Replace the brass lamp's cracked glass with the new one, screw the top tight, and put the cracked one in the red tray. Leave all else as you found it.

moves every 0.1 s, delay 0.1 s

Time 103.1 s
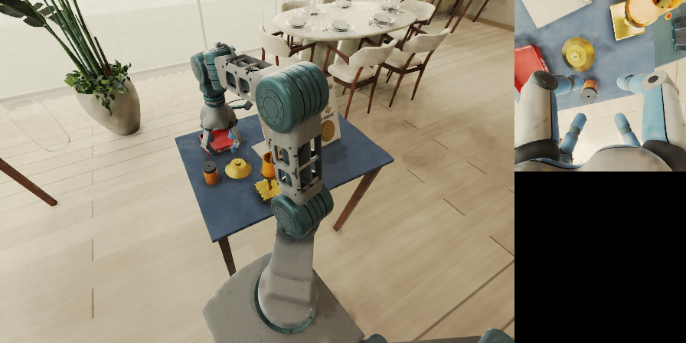C551 R471630386501600499445500417078t500452657i549500657m500548657r451500657e515552331

R468539509
R475538507
R483535505
R491529503
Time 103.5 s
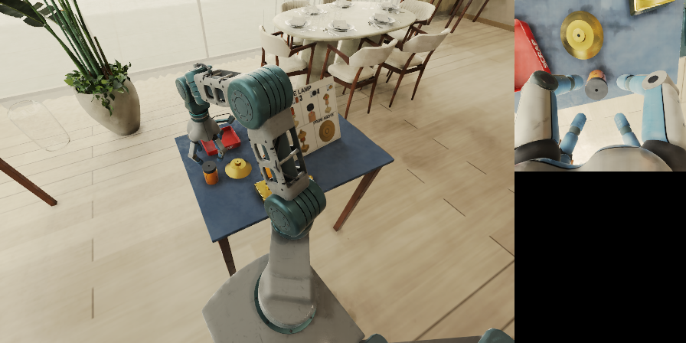C551 R457646390501600499445500416078t500452657i549500657m500548657r451500657e503557339

R496522502
R499512501
R500504500
hold
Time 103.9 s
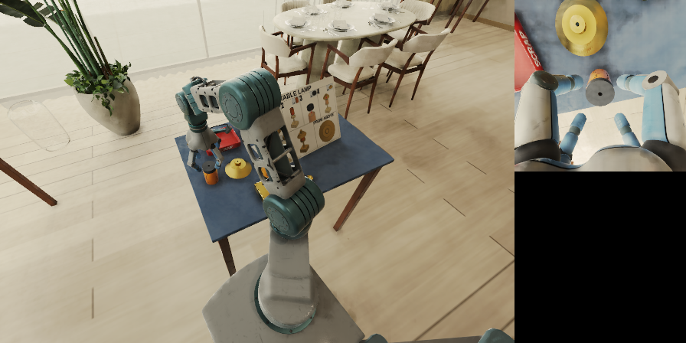C551 R454656390500600500445500416078t500452657i549500657m500548657r451500657e499560343

hold
R500509500
R500517500
R500519500
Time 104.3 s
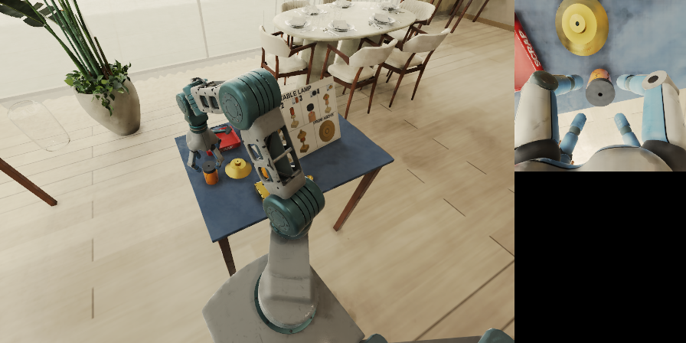C551 R454657391500600500445500416078t500452657i549500657m500548657r451500657e498561343

R500515501
R500508500
R500503500
R500500500
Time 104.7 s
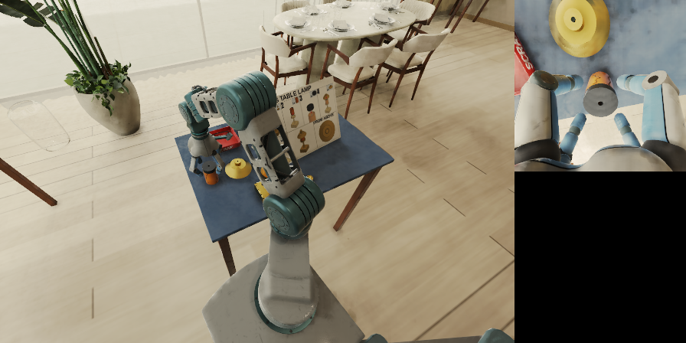C551 R454663391500600500445500416078t500452657i549500657m500548657r451500657e497562345

hold
Rt500505500i495500500m500495500r505500500
Rt500511500i489500500m500489500r511500500
Rt500511500i489500500m500489500r511500500
Rt500511500i489500500m500489500r511500500
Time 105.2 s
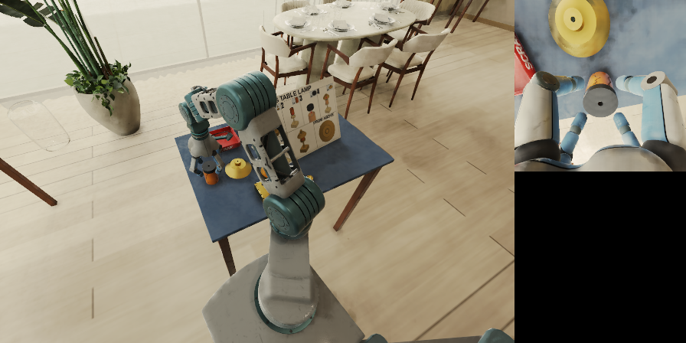C551 R454664391500600500445500416069t500456657i544500657m500544657r456500657e497562345

Rt500511500i489500500m500489500r511500500
Rt500501500i498500500m500497500r503500500
Rt500504498i492500497m500491497r508500497
Rt500509496i484500494m500483493r515500494
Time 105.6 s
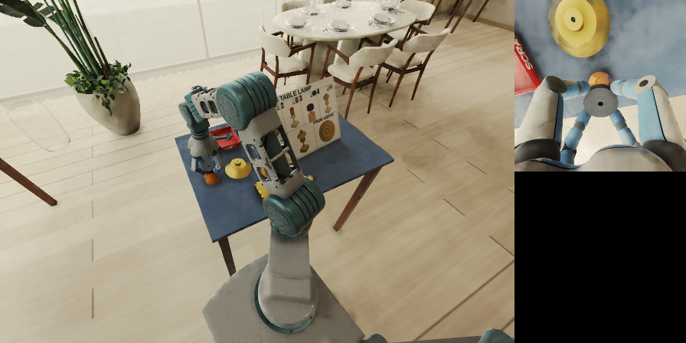C551 R454663391500600500445500417052t500465658i536500658m500536658r465500658e497562345

Rt500512495i481500492m500481492r518500492
Rt500511496i482500493r517500493
hold
hold
R500491500
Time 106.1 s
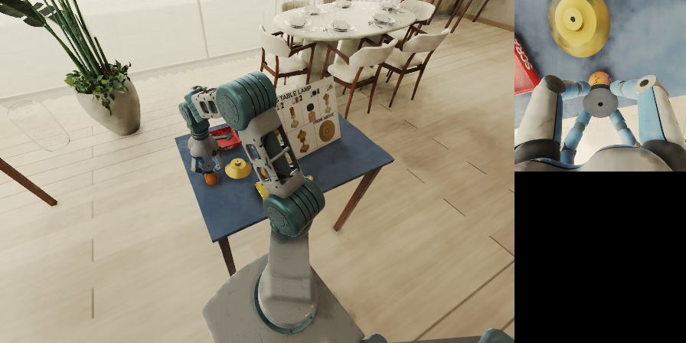C551 R454664391500600500445500416049t500466656i535500657m500535657r466500657e497562345

R501480500
R503466499
R506456498e517490488
R513453496
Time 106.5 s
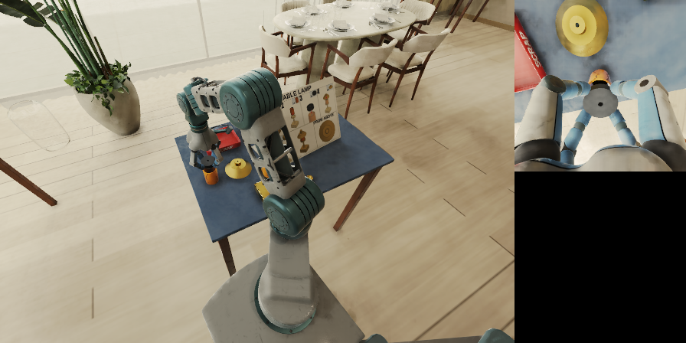C551 R455653390500600500445500417049t500466656i535500657m500535657r466500657e499560342

R521454494
R528458492
R535462489
R542466487
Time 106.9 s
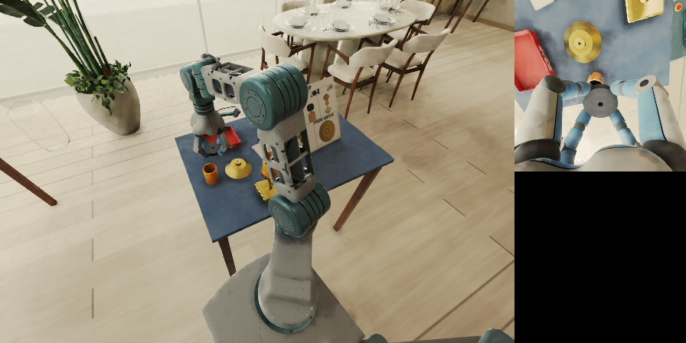C551 R465635388500600501445501417049t500466656i535500657m500535657r466500657e510554335

R546468487
R547470487
R548472486
R549474485
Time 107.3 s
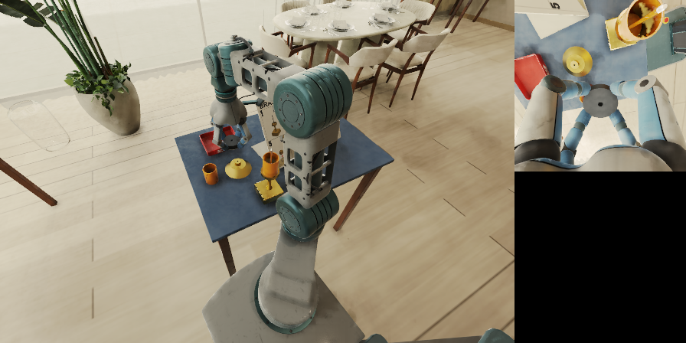C551 R484621382500600501445500417049t500466656i535500657m500535657r466500657e524550324

R549475486
R547480487
R543486488
R536495489
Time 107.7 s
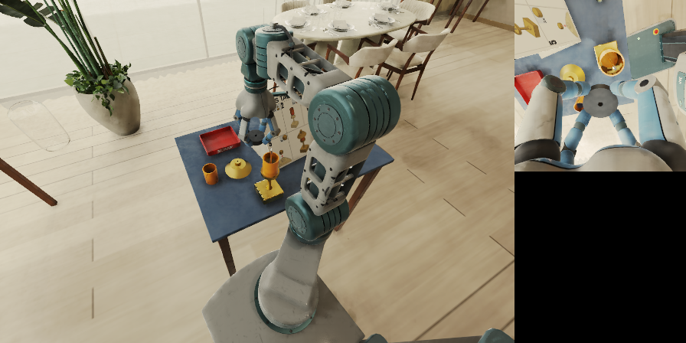C551 R504612376500600501445500417049t500466656i535500657m500534657r466500657e536549313

R528503491
R517510495
R508512498
R502508500
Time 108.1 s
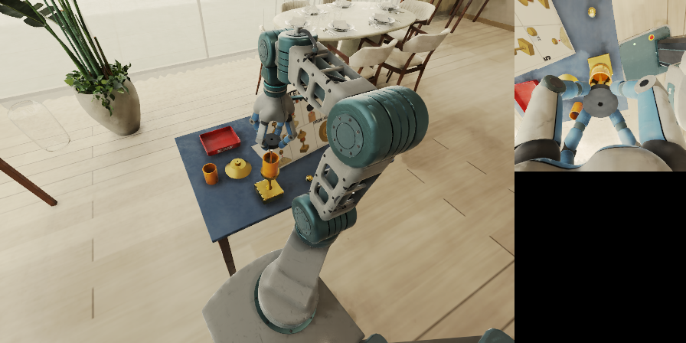C551 R514614373500600500445500416049t500466656i535500657m500534657r466500657e542549306

R500503500
hold
hold
R499501500
R499503500
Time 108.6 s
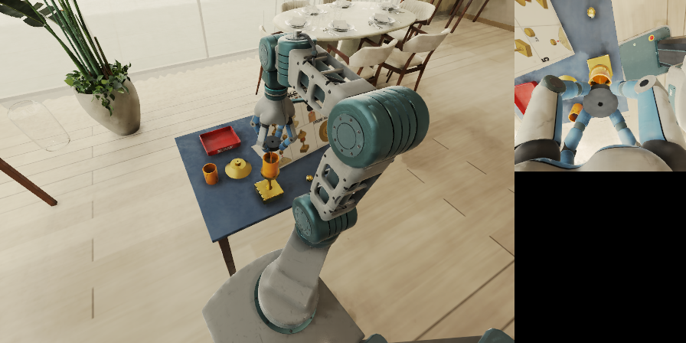C551 R514615373500600500445500417049t500466656i535500657m500534657r466500657e542549306

R500504500
R500505500
R500505500
R500505500
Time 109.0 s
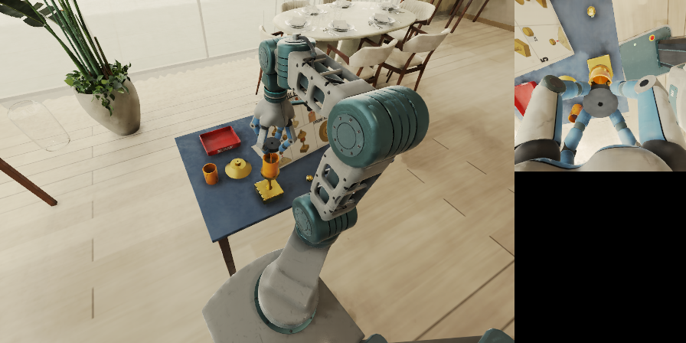C551 R514617373500600500445500416049t500466656i535500657m500534657r466500657e542549306

R500505500
R500505500
R500505500
R500505500
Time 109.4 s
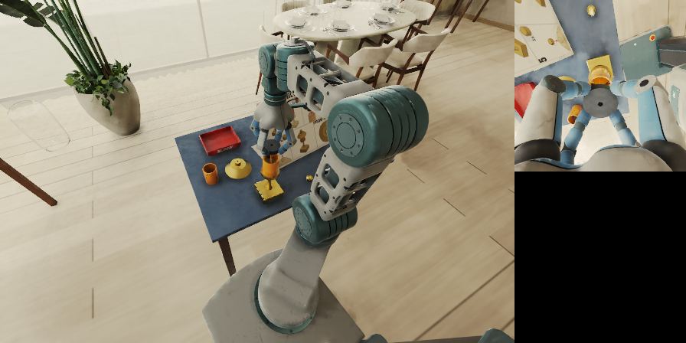C551 R514619373500600500445500416049t500466656i535500657m500534657r466500657e542549306

R500505500
R500505500
R500505500
R500505500
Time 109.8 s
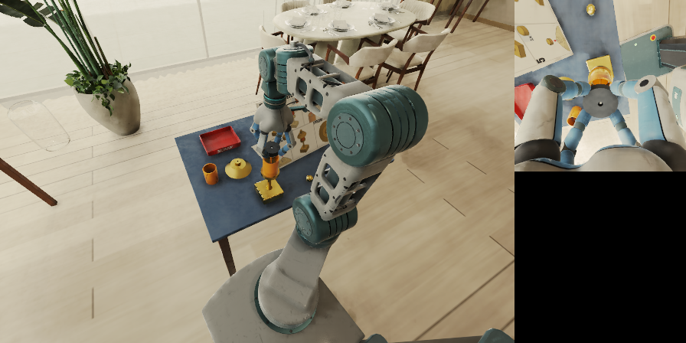C551 R514622373500600500445500416049t500466656i535500657m500534657r466500657e542549307

R500505500
R500505500
R500505499t500510497i482499493m501482493r516499494
R500505499
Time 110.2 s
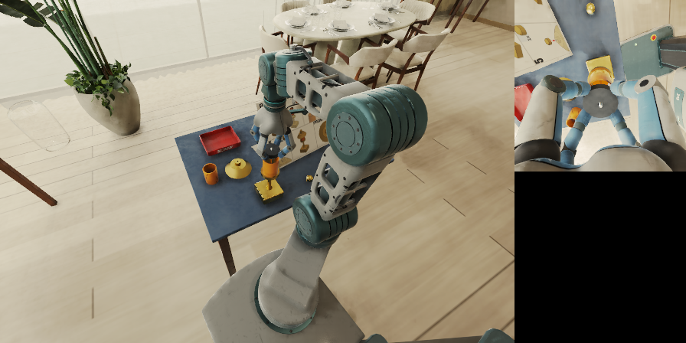C551 R514624373500600500445500416049t500466656i535500657m500534657r466500657e542549307

R500505500
R500505500
R500505500
R500505500
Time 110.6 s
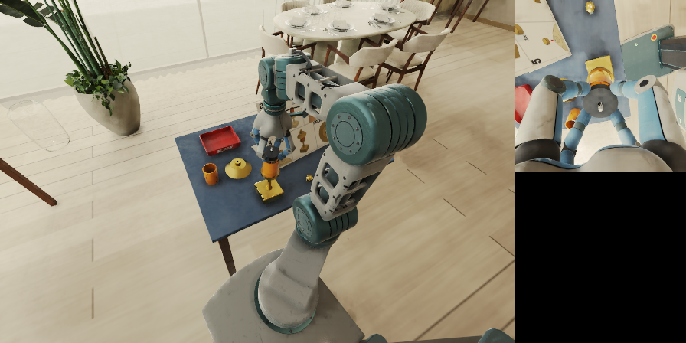C551 R514626373500600500445500416049t500466657i535500657m500534657r466500657e542549307

R500505500
R500505500
R500505500
R500505500i482499493m501482493r516499494
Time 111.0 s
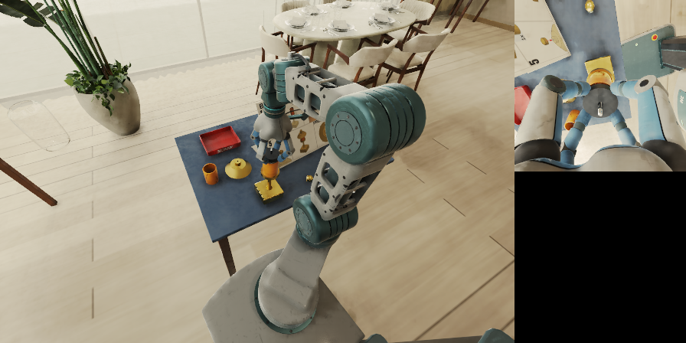C551 R514629373500600500445500416049t500466657i535500657m500534657r466500657e542549308

R500504500i482499493m501482493r516499494
Ri482499493m501482493r516499494
Ri482499493m501482493r516499494
Ri482499493m501482493r516499494
Ri482499493m501482493r516499494
Rt500505498i491499497m501491497r508499497
R500500500t500501500i501500500m500501500r501500500
R500499500t500498500i502500500m500502500r498500500
Rt500496500i504500500m500504500r496500500
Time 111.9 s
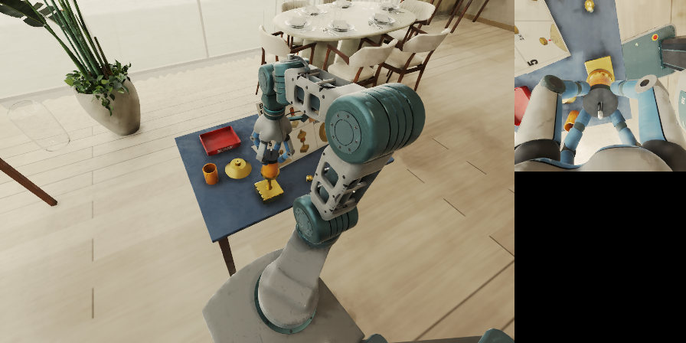C551 R514630373500600500445500416052t500465657i536500657m500536657r465500657e542549308

R500493500t500489500i510500500m500511500r489500500
R500482500t500488500i511500500m500512500r488500500
R500470500m500509500
R500460500m500504500
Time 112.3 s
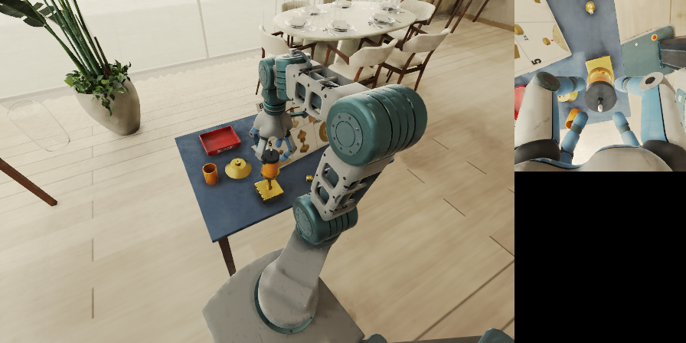C551 R514624373500600500445500416074t500454657i546500657m500546657r454500657e542549307

R497458503
R493463506t500500501
R488475512
R483489518
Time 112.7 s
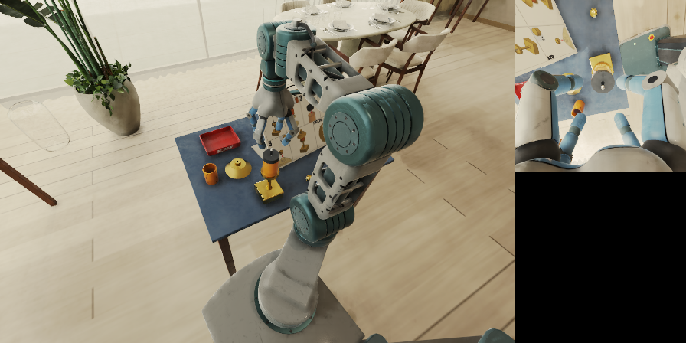C551 R512608374500600501445500417078t500451657i548500657m500548657r452500657e541549307

R477505524
R472519529
R470529531
R469535531
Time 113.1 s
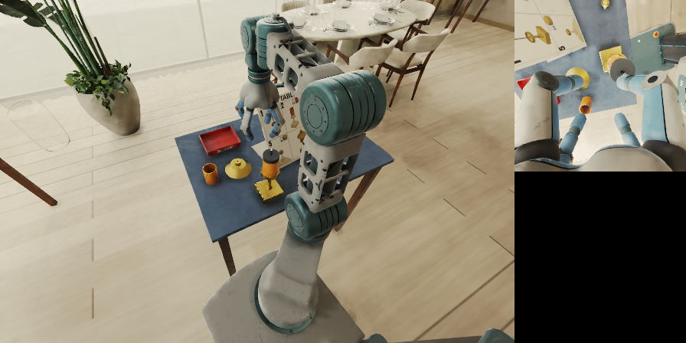C551 R503612385500600500445500417078t500452658i548500657m500548657r452500657e534549318

R470539529
R472543528
R475546525e482513531
R478548523
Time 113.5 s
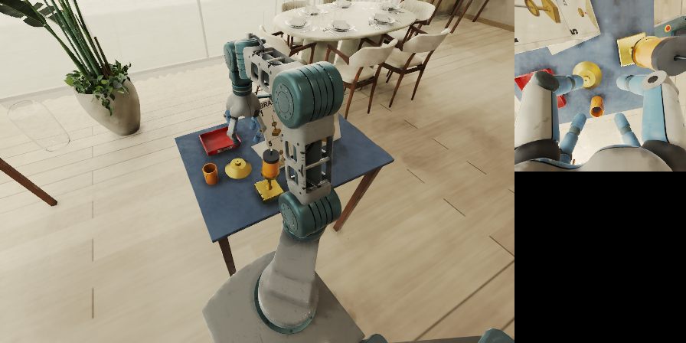C551 R490629397501600499445500416078t500452658i548500657m500548657r452500657e524552332

R482550519
R484552515
R488552511
R493547508
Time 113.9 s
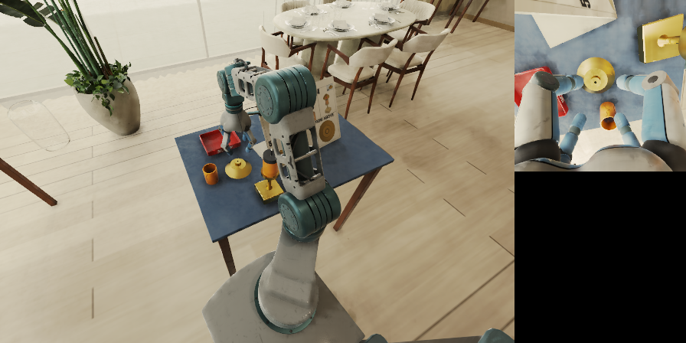C551 R483650405501600499445500416078t500452658i548500657m500548657r451500657e516559345

R496540504
R498531502
R500520500
R500509500
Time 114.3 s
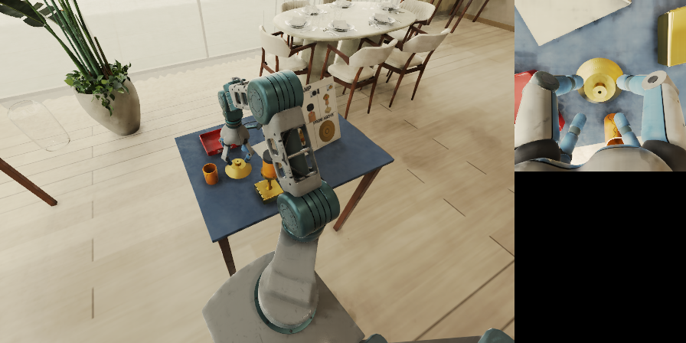C551 R481666407500600500445500416078t500452658i548500657m500548657r451500657e512565351

hold
hold
R500508501t500506499i495500500m500494500r505500500
R500517501t500512499i489500500m500488500r511500500
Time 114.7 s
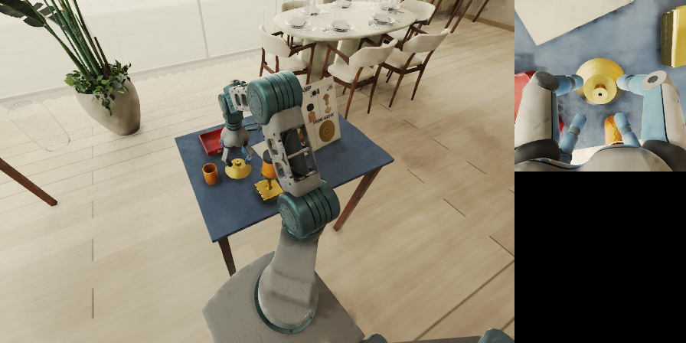C551 R481667407500600500445500416077t500452658i548500657m500548657r452500657e511565352

R499519500t500512500i489500500m500488500r511500500
R499514500t500510500i489500500m500489500r511500500
R500507500t500501500i497500500m500497500r503500500
Rt500506498i491500497m500490497r509500497
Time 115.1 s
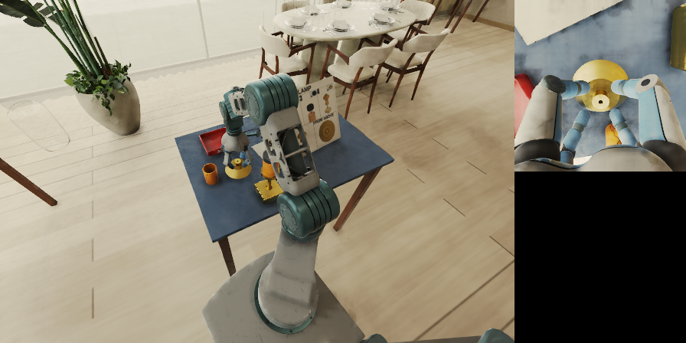C551 R481674407500600500445500416050t500466657i536500657m500535657r464500657e510568354

Rt500501500i499500500m500498500r501500500
Rt500506499i492500498m500492498r508500498
Rt500500502i500500502m500502502r500500502
Rt500502499i496500499m500496499r504500499
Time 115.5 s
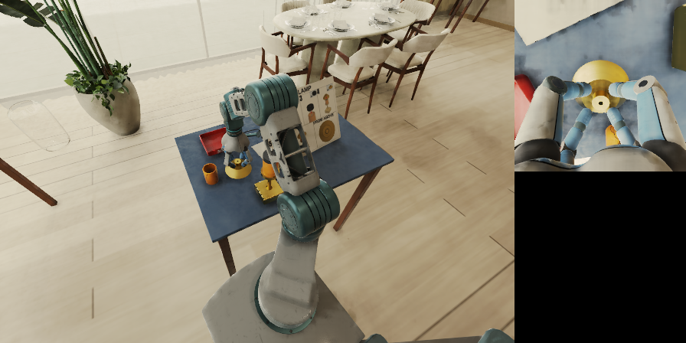C551 R481674407500600500445500416041t500469656i531500656m500529656r469500656e510568355

Rt500507501i494500502m500493502r506500502
Rt500511500i490500501m500490501r509500501
Rt500510501i491500501m500490501r509500501
Rt500511500i489500500m500493500r511500500
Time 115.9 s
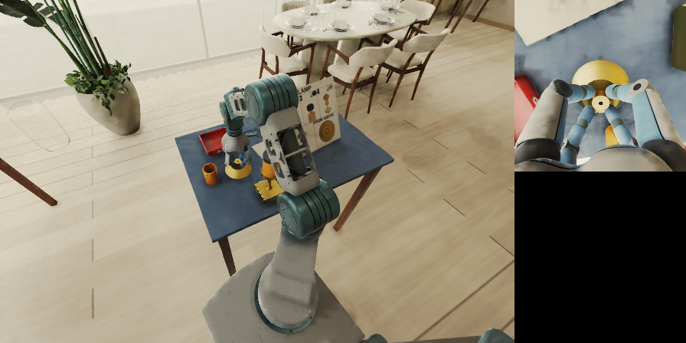C551 R481674407500600500445500416026t500477657i524500657m500523658r476500657e510568355

Rt500501500i499500500m500499500r505500500
Rt500503498i497500498m500496498r501500499
Rt500509495i487500493m500485493r511500494
Rt500515493i478500489m500477488r519500489
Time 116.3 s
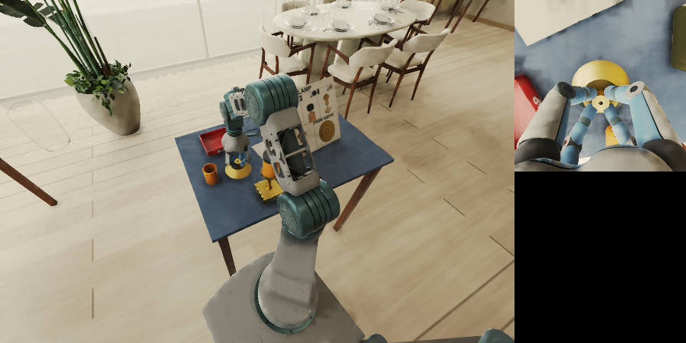C551 R481674407500600500445500417022t500480658i522500658m500521658r480500658e510568354

Rt500516492i476500487m500475486r521500488
R500500500i477500488m500476487
R500498500i478500488r520500489
R500491500t500512494i481500491m500480490r516500492
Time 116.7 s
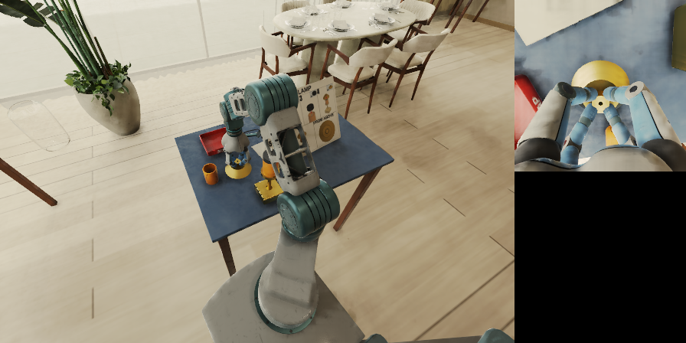C551 R481674407500600500445500417020t500481657i520500657m500520658r481500657e510568355

R500480500
R501465499
R501453499t500513494i480500490m500478489r518500491
R503446498t500515493i477500488m500476487r520500489
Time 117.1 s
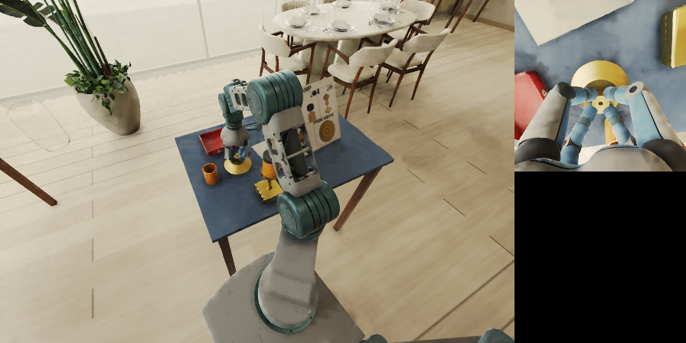C551 R482664407500600500445500416020t500481657i520500658m500520658r481500657e511565351

R504443496t500516492i475500486m500474485r523500488
R506443494t500517491i474500485m500472484r524500486
R507444492
R510446490
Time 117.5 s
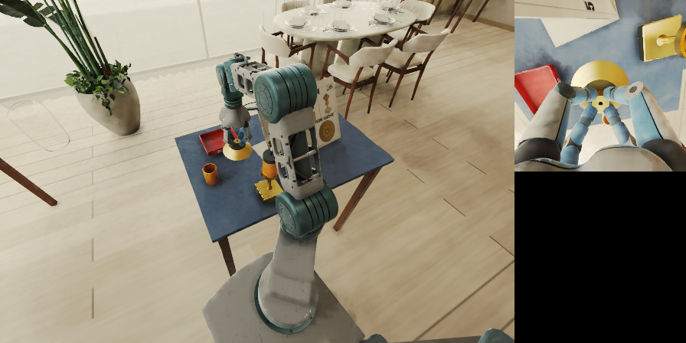C551 R483640405500600501445501417020t500481657i520500658m500520658r481500657e516558343

R512449488
R514455486
R516460484e515494484
R519466481
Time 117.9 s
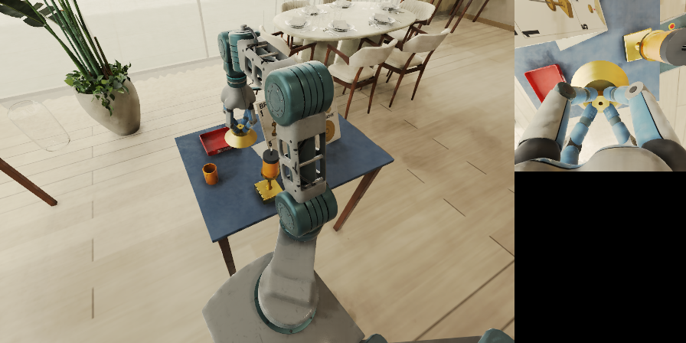C551 R489620399500600501445501417020t500481657i520500658m500520658r481500657e520553335

R522471478
R527476472
R531479468
R535483465
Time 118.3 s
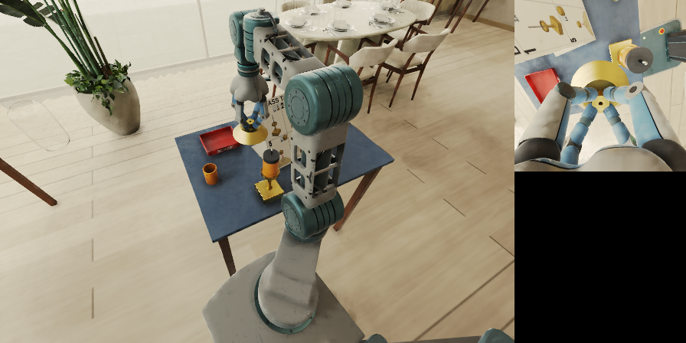C551 R499608389500600501445501416020t500481657i520500658m500520658r481500657e529550325

R534488465
R529497470
R523506477
R513517486
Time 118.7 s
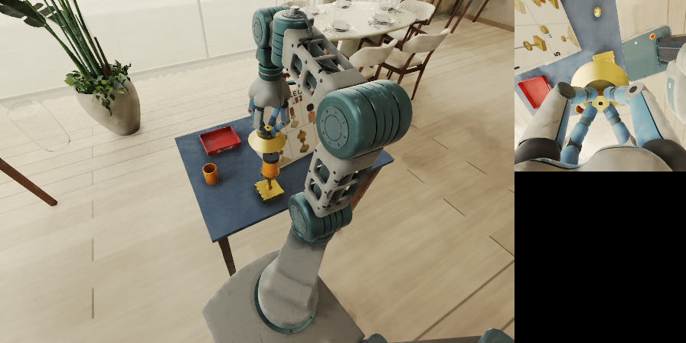C551 R512605375500600501445500417020t500481657i520500658m500520658r481500657e539549310

R506524494
R502523499
R500517500
R500509500
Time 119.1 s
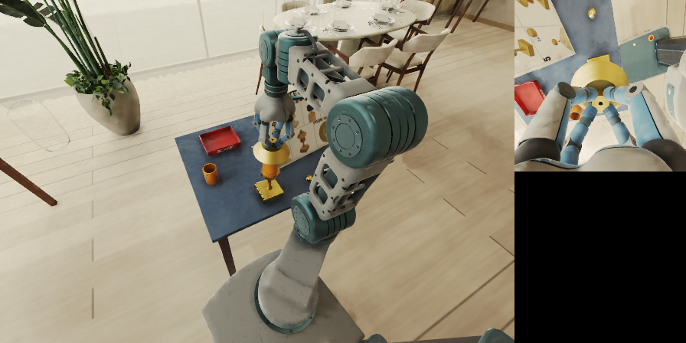C551 R514614373500600500445500416020t500481657i520500658m500520658r481500657e542549306

hold
hold
hold
R500500500
R500503500
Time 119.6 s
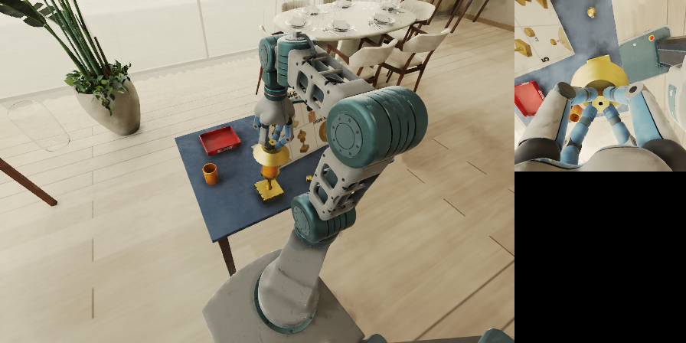C551 R514615373500600500445500416020t500481657i520500658m500520658r481500657e542549306

R500504500
R500505500
R500505500
R500505500
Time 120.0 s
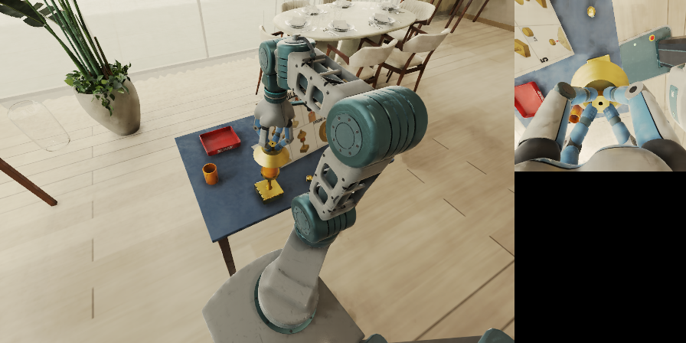C551 R514618373500600500445500416020t500481657i520500658m500520658r481500657e542549306

R500504500
R500504499
R500505499
R500505500
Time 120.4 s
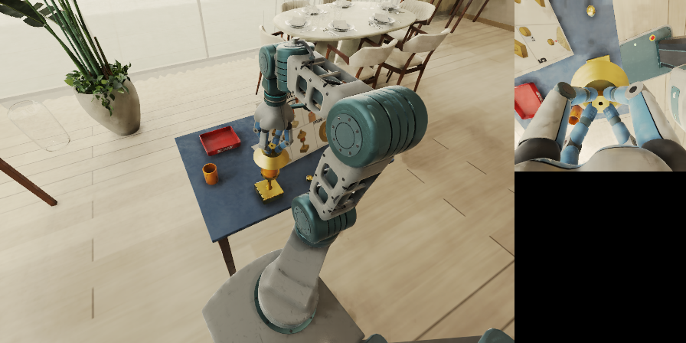C551 R514620373500600500445500416020t500481657i520500658m500520658r481500657e542549306

R499505501
R500504500
R500504500
R500505500
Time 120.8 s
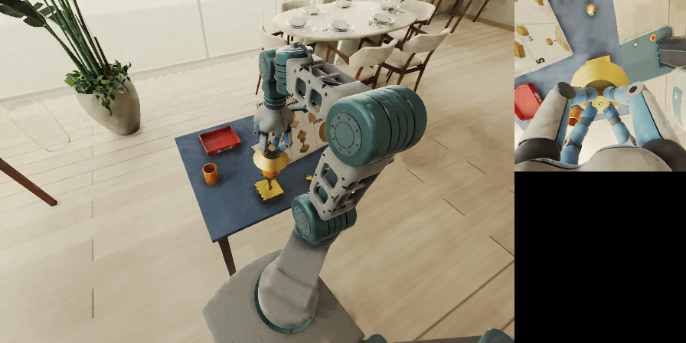C551 R514622373500600500445500416020t500481657i520500658m500520658r481500657e542549307

R500505500
R500505500
R500503500
hold
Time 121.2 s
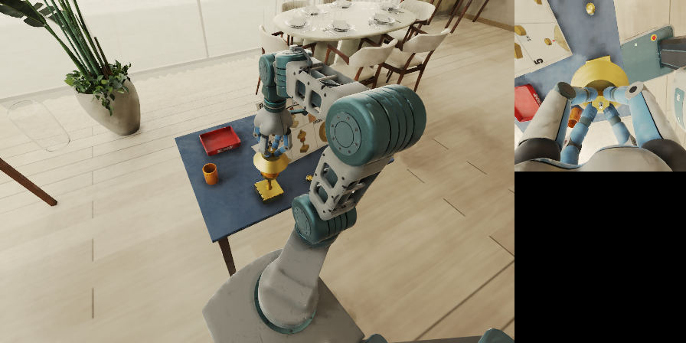C551 R514624373500600500445500416020t500481657i520500657m500520658r481500657e542549307

hold
Rt500508496i486500493m501485493r512500494
Rt500501500i501500500m500500499r501500500
Rt500498500i502500500m500502500r498500500
R500497500t500496500i504500500m500504500r496500500
R500488499t500490499i510500499m500510499r490500499
R500479499500501500500t500488500i511500500m500512500r487500500
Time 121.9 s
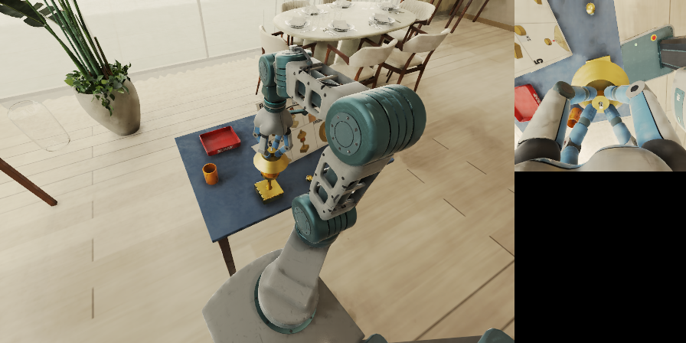C551 R514624373500600500445500416025t500478658i523500658m500523658r478500657e542549307

R503474501t500492500i508500500m500508499r491500500
R509475504i503500500
R523484509
R537495514
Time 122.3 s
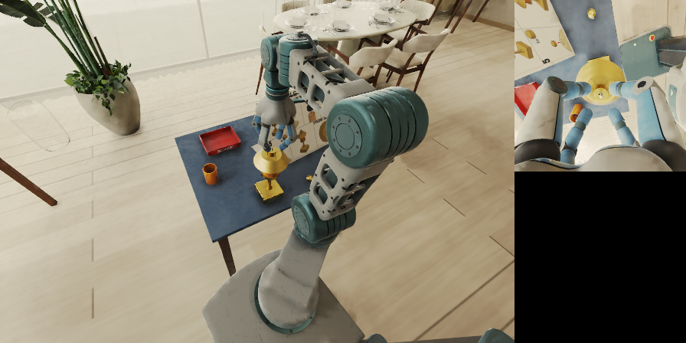C551 R516614373500600500444500417046t500468657i533500658m500533657r467500657e542549306

R544505517500501500500
R545512518
R541518517
R538523515
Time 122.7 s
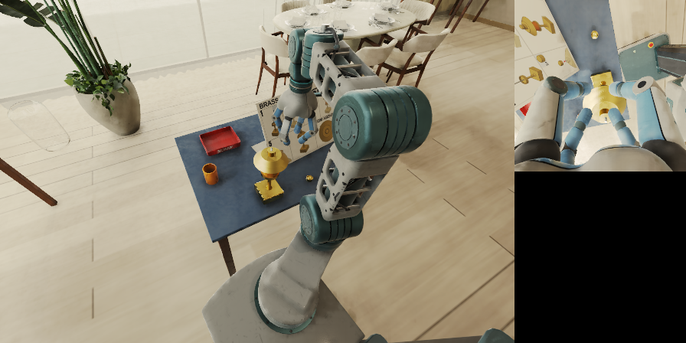C551 R533615380500600500444500417046t500468657i532500657m500533657r467500657e544549309

R534528513
R530532511500501499500
R525537510
R522542509501501500500
